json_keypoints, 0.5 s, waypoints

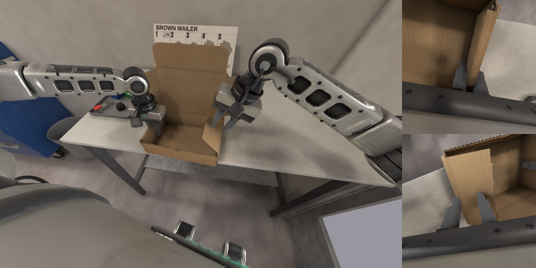R 400 68 976, -4 34 -94, -10 94 34, 30. L 378 310 878, 0 -1 -100, -11 99 -1, 9. Base. Head 20 50. Camera 112 26 1274, 61 22 -77, 34 -94 0
{"right": {"points": [404.0, 27.8, 1088.7, 402.2, 44.5, 967.2, 397.1, 91.5, 984.1]}, "left": {"points": [377.5, 310.9, 997.6, 376.0, 324.7, 877.5, 379.1, 295.8, 877.6]}, "base": [0.0, 0.0, 0.000], "head": [0.347, 0.871]}

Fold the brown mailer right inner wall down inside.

{"right": {"points": [406.2, 34.4, 1078.3, 406.0, 32.0, 953.1, 398.7, 100.7, 972.3]}, "left": {"points": [377.3, 309.2, 997.8, 376.4, 321.2, 877.8, 378.8, 296.9, 877.9]}}
